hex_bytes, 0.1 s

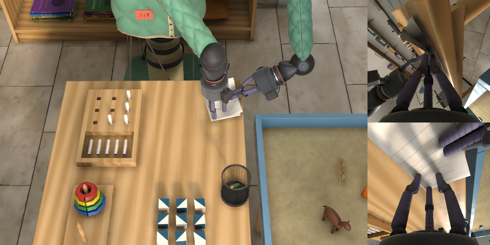R 65 1340 1104, 7 100 1, 98 -7 18, 36. L 120 1338 1158, -89 44 -16, 43 90 7, 4. Camera 1357, -2 79 62, 100 3 0

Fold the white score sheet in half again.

800800800800800800A678037E37F4800800800FFF
